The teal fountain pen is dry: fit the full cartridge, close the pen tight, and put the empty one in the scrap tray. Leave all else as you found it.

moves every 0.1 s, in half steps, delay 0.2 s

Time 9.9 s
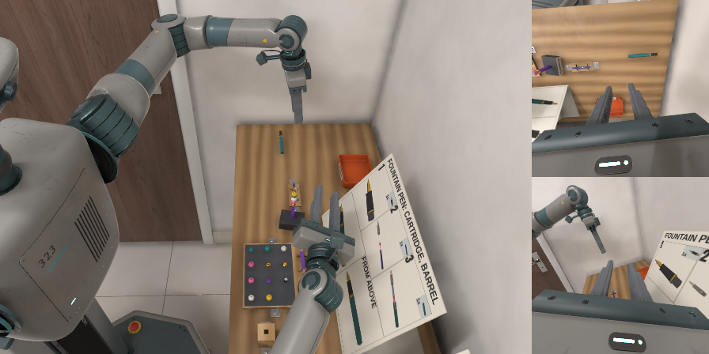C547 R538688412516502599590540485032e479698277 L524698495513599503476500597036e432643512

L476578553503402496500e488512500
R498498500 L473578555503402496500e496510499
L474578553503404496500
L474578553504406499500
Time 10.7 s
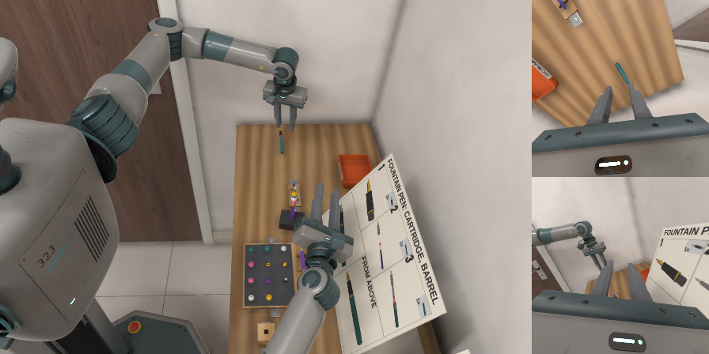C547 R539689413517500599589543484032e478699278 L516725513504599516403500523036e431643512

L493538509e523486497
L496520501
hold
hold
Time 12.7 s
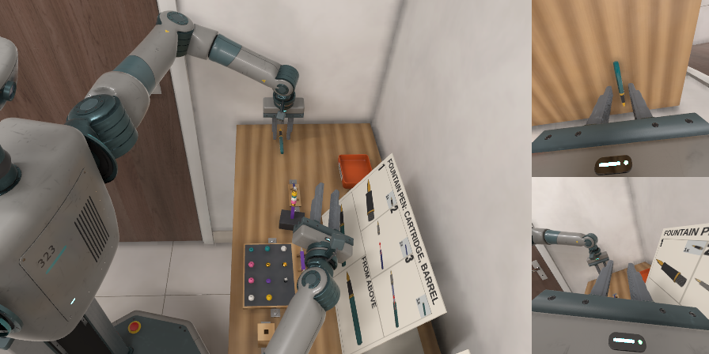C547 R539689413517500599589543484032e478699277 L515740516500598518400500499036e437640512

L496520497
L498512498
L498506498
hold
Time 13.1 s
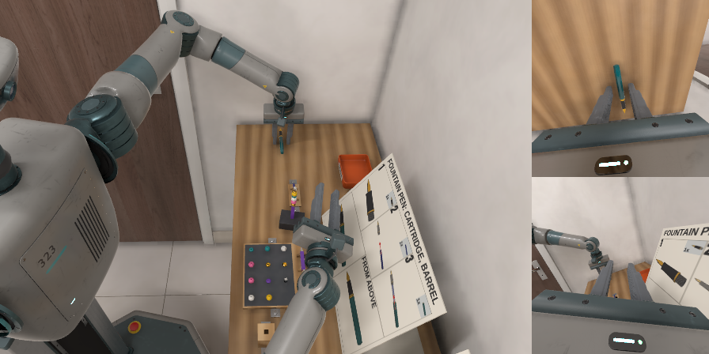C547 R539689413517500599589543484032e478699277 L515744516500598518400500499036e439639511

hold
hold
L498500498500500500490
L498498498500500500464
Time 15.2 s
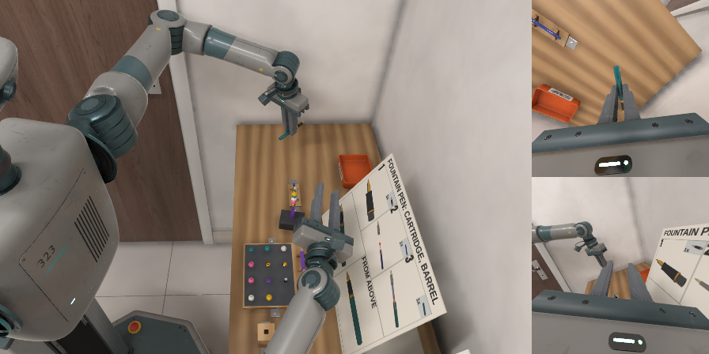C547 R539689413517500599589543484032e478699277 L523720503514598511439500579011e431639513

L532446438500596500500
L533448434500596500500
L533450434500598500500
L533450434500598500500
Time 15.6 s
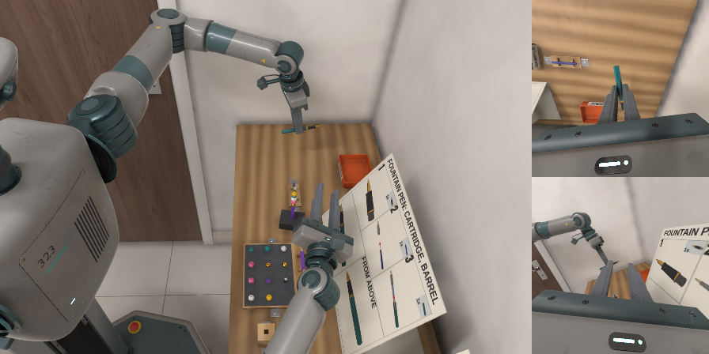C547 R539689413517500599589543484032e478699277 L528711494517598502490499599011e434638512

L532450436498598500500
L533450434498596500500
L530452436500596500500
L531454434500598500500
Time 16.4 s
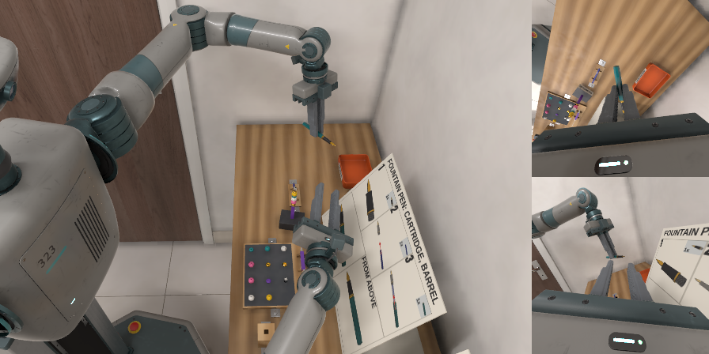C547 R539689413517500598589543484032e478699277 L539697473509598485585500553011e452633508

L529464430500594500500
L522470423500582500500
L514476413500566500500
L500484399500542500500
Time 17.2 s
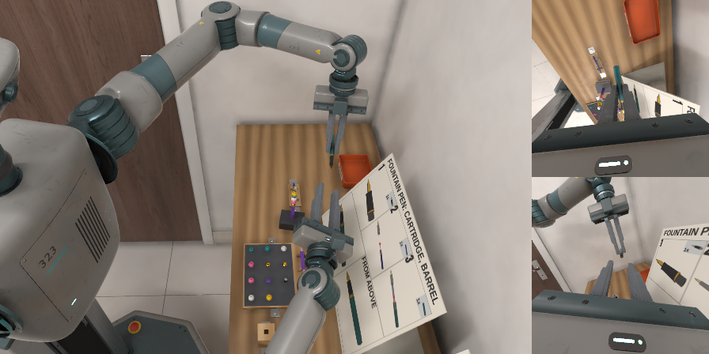C547 R539689413517500599589543484032e479699277 L544690444497598483599500484011e472626498

L488496448
L492498470
hold
hold
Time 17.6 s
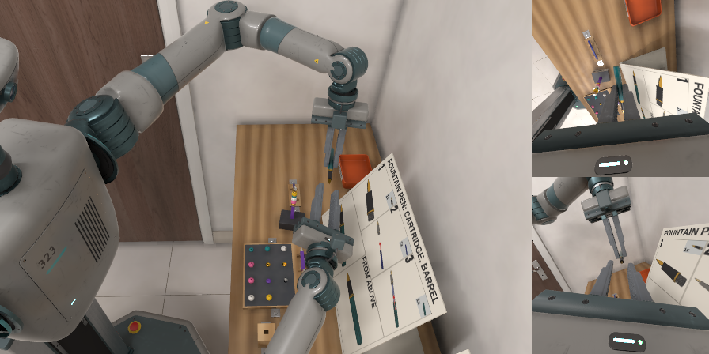C547 R539689413517500599589543484032e478699277 L543690434497598482599500483011e476625496

hold
hold
R499496506500500500492
R501498516500500500488
R505498533
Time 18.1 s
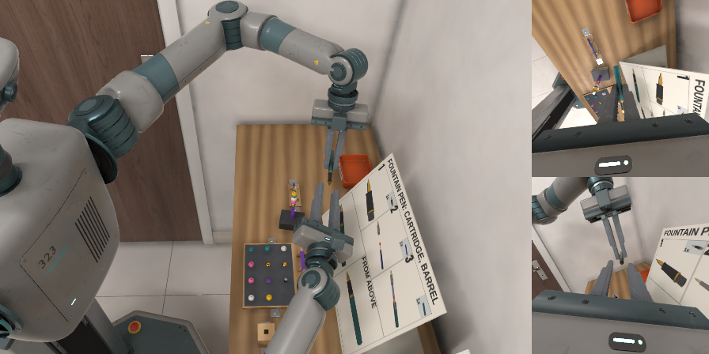C547 R539689413517500599589543484027e479699277 L543690434497598482599500483011e476625496

R509498546
R508498550
R509498546
R505498535
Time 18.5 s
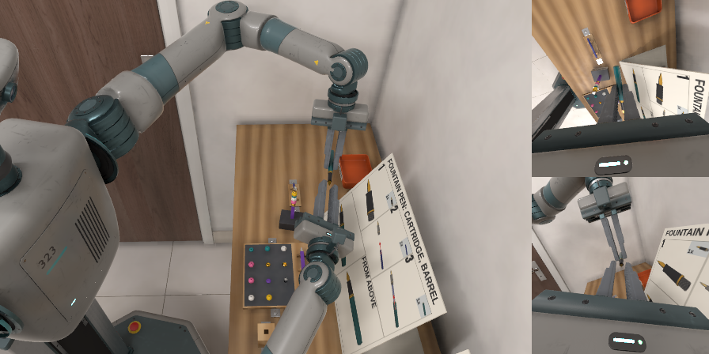C547 R540689419517500599589543485020e480699285 L543690434497598482599500483011e476625496

R503496523
hold
R497496504500500500480
R496498501500500498500
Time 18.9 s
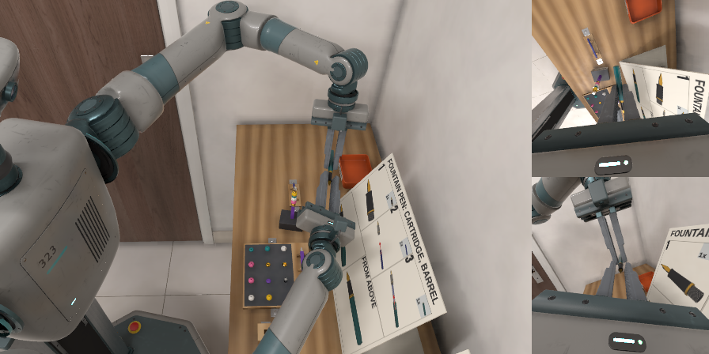C547 R542689424517500599589543485020e480698290 L543690434497598482599500483011e476625496

R496498499500500490500
R496498499491500452500
R496496499484500408500e489514519
R496496499479500375500
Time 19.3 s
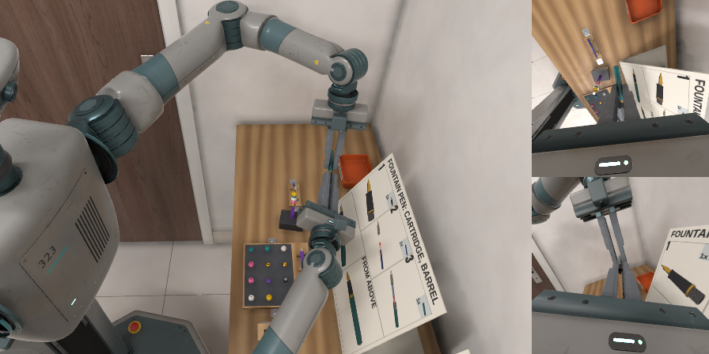C547 R542689425517500599590540484009e480699290 L543690434497598482599500483011e476625496

R496498499479500361500
R498498500478500357500e482522527
R498498498478500357500
R498496498476500357500
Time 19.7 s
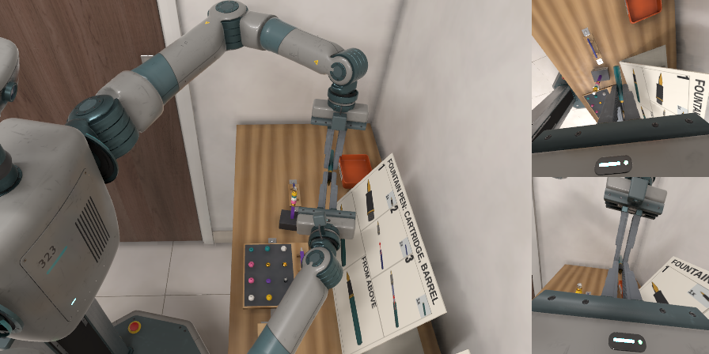C547 R541689425517500599595473484009e476703294 L543690434497598482599500483011e476625496

R498496498476500355500
R498496498478500355500
R498496500478500355500e489510519
R498496500478500355500
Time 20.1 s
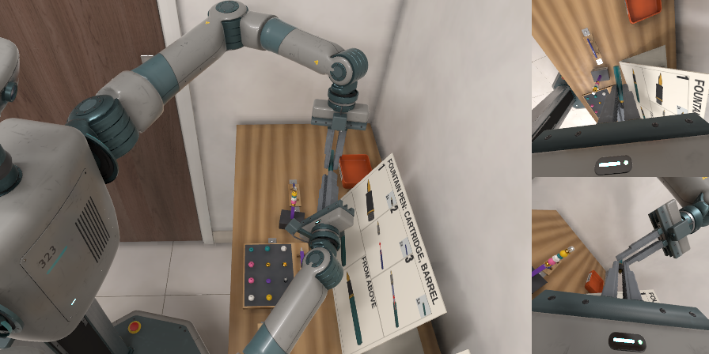C547 R541689425516501599544410493009e474705296 L543690434497598482599500483011e476625496

R498496498478502355500
R498496498478502355500
R498496498478500355500
R498496498478500355500e496502514
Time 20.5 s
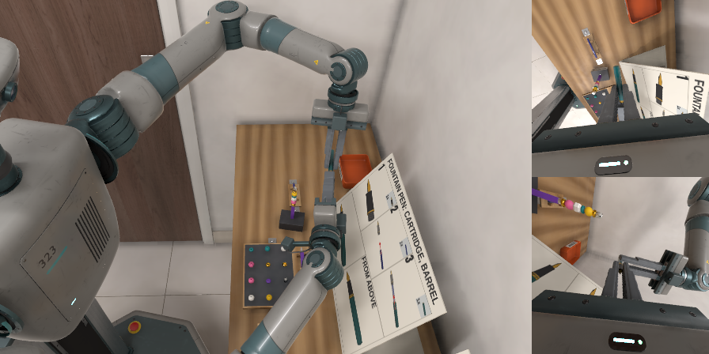C547 R541689425516501599464407506009e472707298 L543690434497598482599500484011e476625496

R498494498478500355500
R498494500478500355500
R498494500478500355500
R496494499478500355500
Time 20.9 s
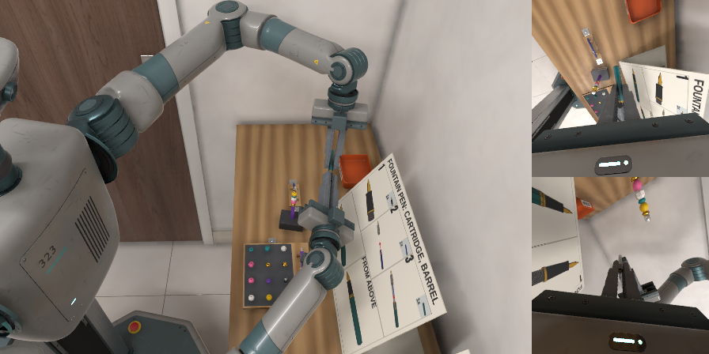C547 R542689425516501599408464516009e471708299 L543690434497598482599500484011e476625496

R496494499478500355500e496502510
R496494499478500355500
R496496499478500355500
R496496499478500355500
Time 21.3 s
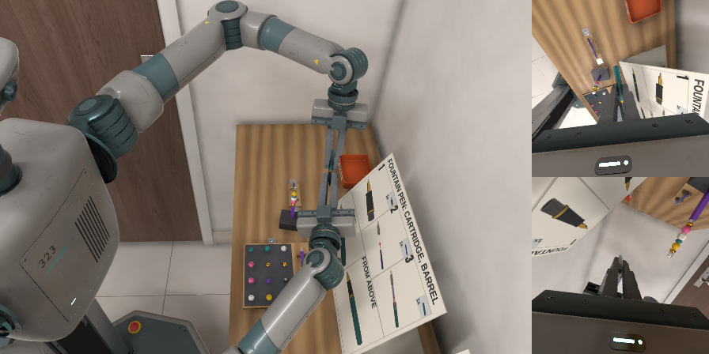C547 R542689425517501599412545515009e471708300 L543690434497598482599500483011e476625496

R496496499478498355500
R496496499478498355500
R496496497479498363500e501498506
R496496497485500401500
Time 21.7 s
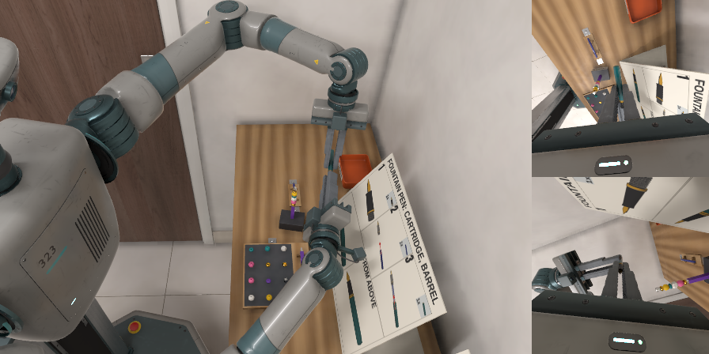C547 R542689425517501599474596504009e470709301 L543690434497598482599500483011e476625496

hold
hold
hold
hold
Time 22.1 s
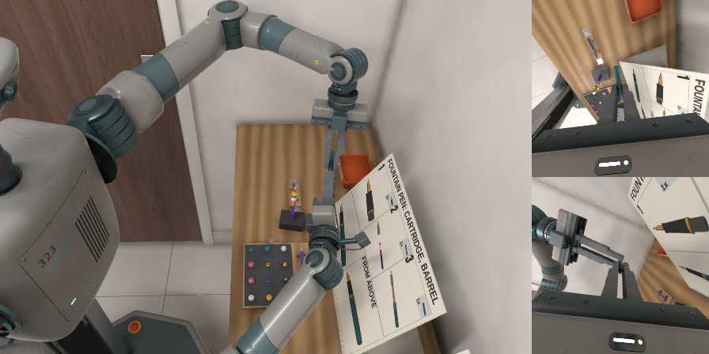C547 R542689424517501598526596495009e470709301 L543690434497598482599500483011e476625496

hold
R496496499502498500514
R496496499503498509510
R496496499509500546500
R496496499514500589500
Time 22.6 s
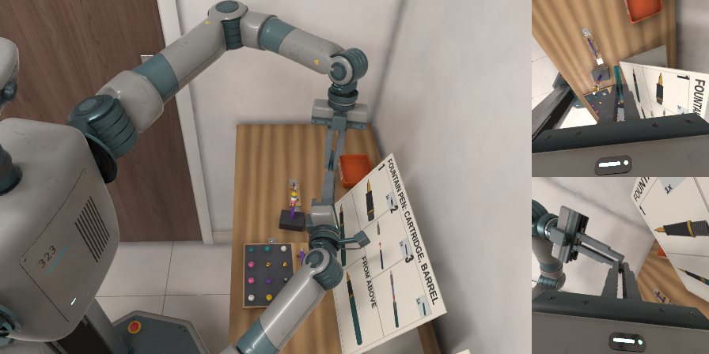C547 R542689425517500599526597495009e470709302 L543690434497598482599500483011e476625496

R496496499521500623500e504496499
R498498498523500639500
R499498496522500643500
R496498497524500645500
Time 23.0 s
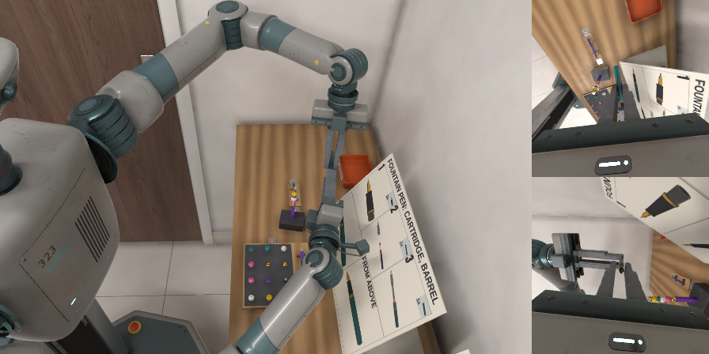C547 R542689425517500599468595505019e470709301 L543690434497598482599500483011e476625496

R496498497524500643500
R496498499524500643500e506494499
R496498499524500643500
R498498498524498645500
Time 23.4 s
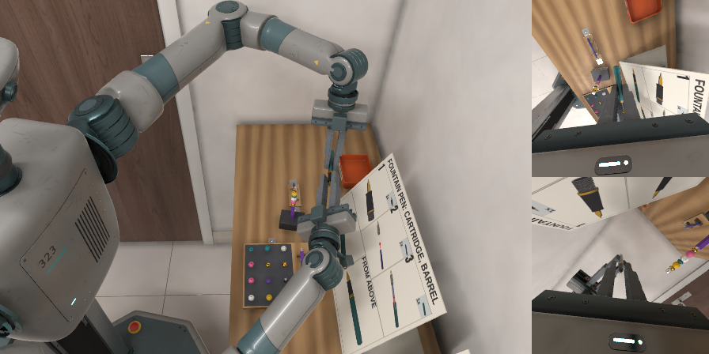C547 R542689425517500599410540516019e470709301 L543690434497598482599500483011e476625496

R498498498524498645500
R498496498524498645500
R496496499522500643500e509490493
R496496497522500643500
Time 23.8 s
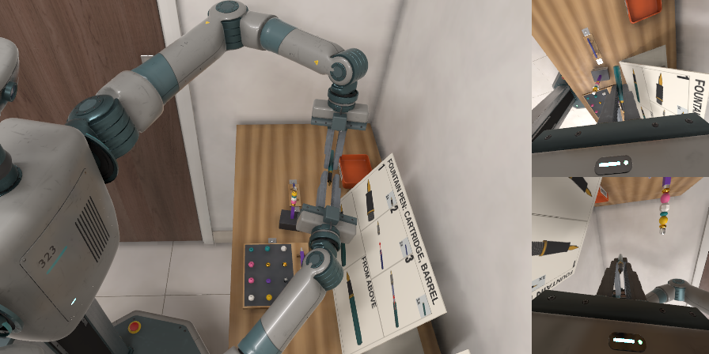C547 R542689425517500599410458515019e471708300 L543690434497598482599500483011e476625496

R496496497522500643500
R496498497524500645500e509490493
R496498497524500645500
R496498497524500643500
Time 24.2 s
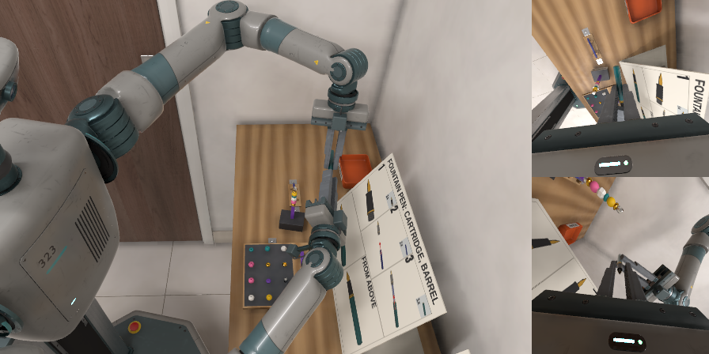C547 R542689425517500599470405506019e472707298 L543690434497598482599500483011e476625496

R498496498524500643500e513488492
R498496500524500643500
R496498499524500645500
R496498497524500645500
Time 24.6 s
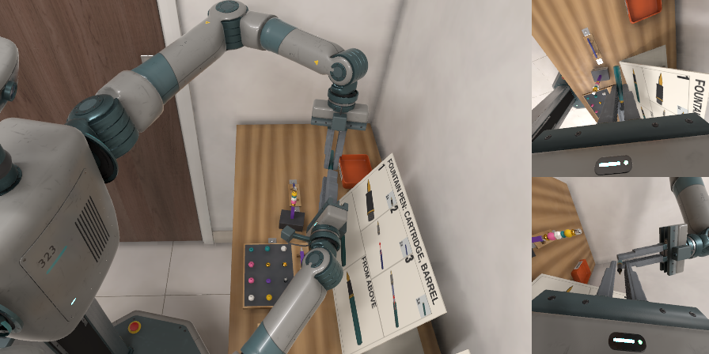C547 R542689425517500599549413492019e474705296 L543690434497598482599500483011e476625496

R496498497524500643500e516480486
R496496497524500643500
R496498497524500643500
R496496497523500637481
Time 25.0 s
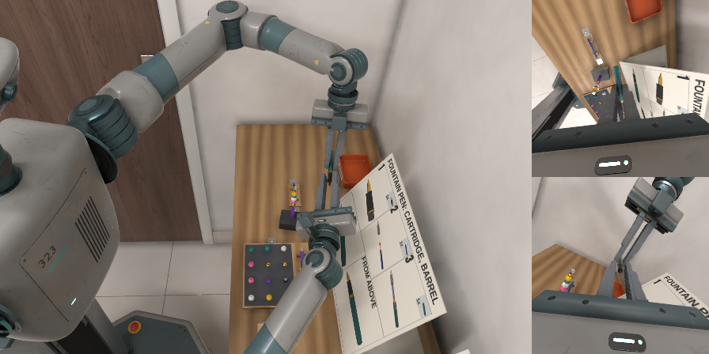C547 R542689425517500599594469484019e476704294 L543690434497598482599500483011e476625496

R498498498515500598500
R498498498507500546500
R496498497496500473500
R496496499487500415500e489514517
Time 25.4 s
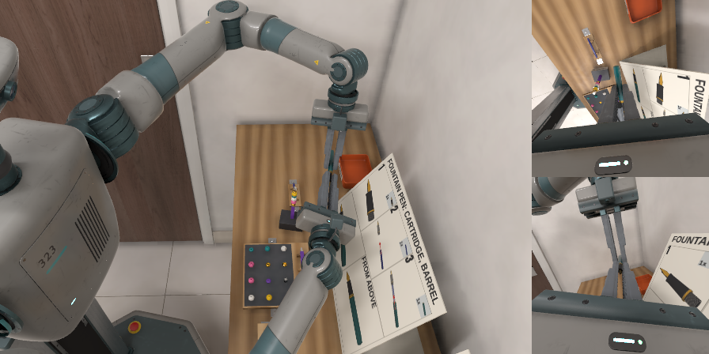C547 R542689425517500599591539484009e479700291 L543690433497598482599500483011e476625496

R496496499481500378500
R496496497477500361500
R498498498476500357500
R498498498476500355500
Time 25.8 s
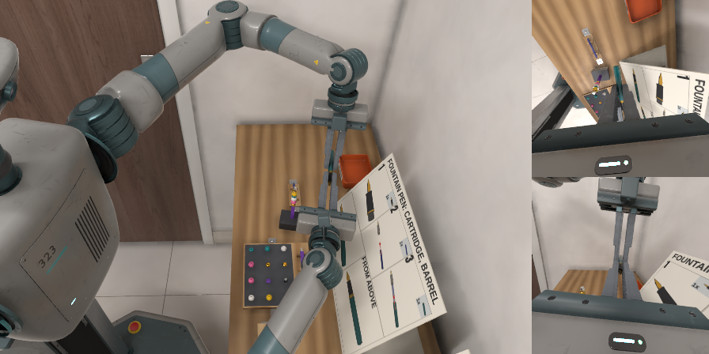C547 R541689425517500599597483483009e477702293 L543690434497598482599500483011e476625496

R498498498476500355500e487514520 L496498497502500500500
R498498498478500355500
R498496498478500355500
R498496498478502355500
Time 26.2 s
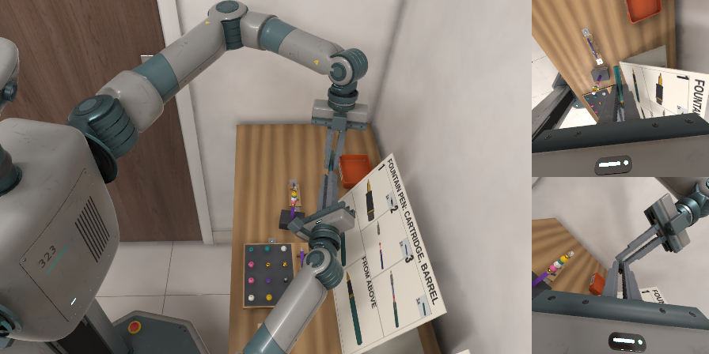C547 R541689425516500599553416492009e474705296 L543690433497598482599500483011e476625496

R498496498478502355500e494506513 L496498499
R498494498478502355500
R498494498478502355500
R498494498478502355500
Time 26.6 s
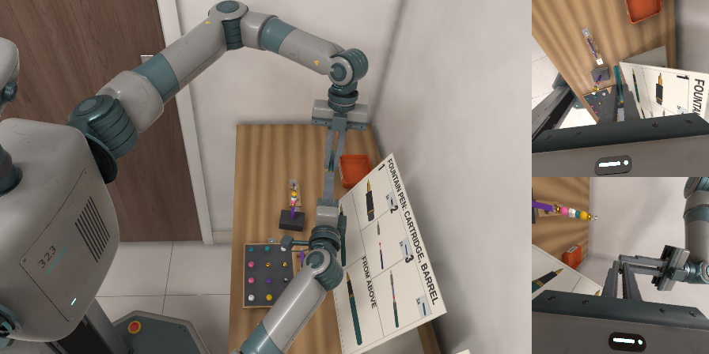C547 R541689425516500599474404505009e472707298 L543690433497598483599500483011e476625496

R498494498478500355500
R498494498478500355500e496502510
R498494498478500355500
R498494498478500355500
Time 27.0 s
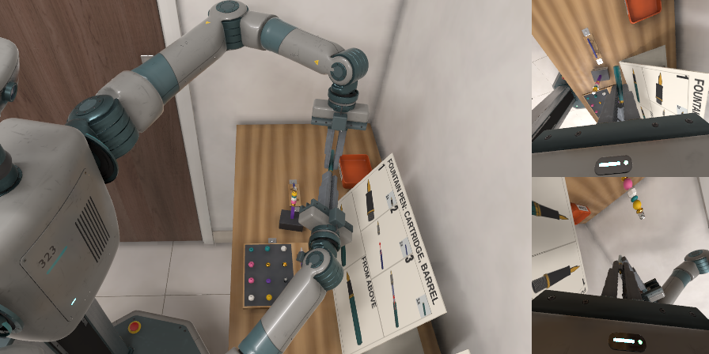C547 R541689424516501599412455515009e471708299 L543690433497598482599500483011e476625496

R496494497478500355500
R496494497478500355500
R496496499478500355500
R496496499478500355500e499500508
